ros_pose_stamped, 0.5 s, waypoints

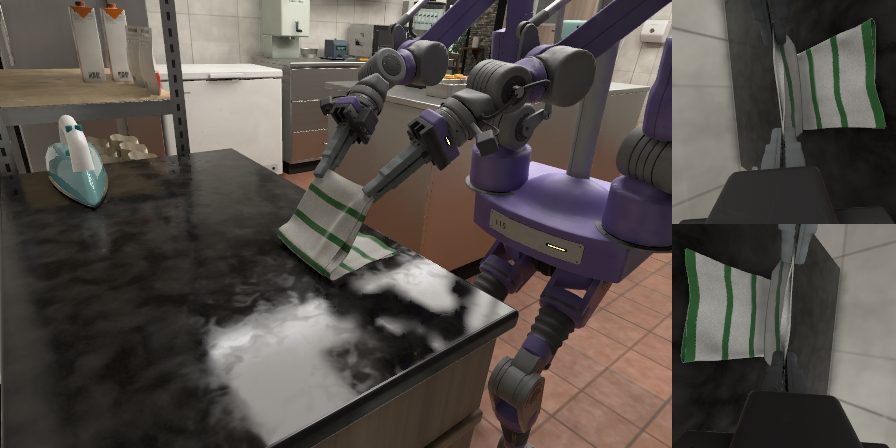R 525 -116 918, 72 28 -63, 66 1 75, 3. L 518 5 923, 73 -25 -63, -66 0 -76, 3. Camera 918 451 1140, -55 -73 -42, -81 58 4
right_pose: {position: {x: 0.5254, y: -0.1158, z: 0.9179}, orientation: {x: 0.593, y: 0.682, z: 0.378, w: 0.201}}
right_gripper: {position: 0.0030}
left_pose: {position: {x: 0.5175, y: 0.0053, z: 0.9225}, orientation: {x: -0.603, y: 0.673, z: -0.372, w: 0.211}}
left_gripper: {position: 0.0027}

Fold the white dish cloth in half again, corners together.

right_pose: {position: {x: 0.5013, y: -0.1178, z: 0.8975}, orientation: {x: 0.580, y: 0.676, z: 0.398, w: 0.221}}
right_gripper: {position: 0.0039}
left_pose: {position: {x: 0.4907, y: 0.0030, z: 0.9008}, orientation: {x: -0.594, y: 0.664, z: -0.389, w: 0.234}}
left_gripper: {position: 0.0038}
